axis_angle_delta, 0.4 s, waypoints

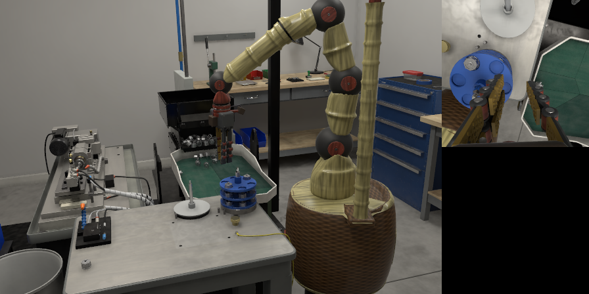R 432 -30 188, 2 -5 -100, 58 -81 5, 35. Base. Camera 275 1406 690, 11 -95 -31, -99 -10 -4

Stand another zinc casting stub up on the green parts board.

position: 3.9 -14.3 -3.0; rotation: -0.32 0.01 0.95 21.0; gripper: 3.8
base: 0.0 0.0 0.0
